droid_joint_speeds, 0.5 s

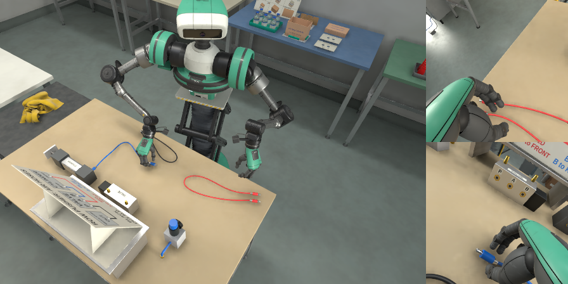R joints 48 57 -86 121 12 -63 97, 404 -140 24, 3 18 -98, 98 -18 0, 25, tips 15 27 125, 24 67 125, 7 67 125, -9 40 66, -22 39 60. L joints 10 50 5 122 46 -102 75, 428 332 207, -2 -43 -90, -63 -70 34, 24, tips 15 -27 125, 24 -66 125, 6 -67 125, -10 -40 66, -21 -39 60. Torso joints 324. Base. Camera 1157 410 1184, -64 -18 -74, -32 95 4

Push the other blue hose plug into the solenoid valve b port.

[-0.03, -0.03, -0.01, -0.05, -0.04, 0.02, 0.01, 0.88, 0.000, 0.017, 0.000, 0.000, -0.013, 0.000, 0.000, -0.010, 0.001, 0.000, 0.000, 0.000, 0.000, 0.000, 0.000, 0.00, 0.00, 0.00, 0.00, 0.00, 0.00, 0.00, 0.75, 0.000, 0.000, 0.000, 0.000, 0.000, 0.000, 0.000, 0.000, 0.000, 0.000, 0.000, 0.000, 0.000, 0.000, 0.000, 0.000, 0.000, 0.000, 0.000]
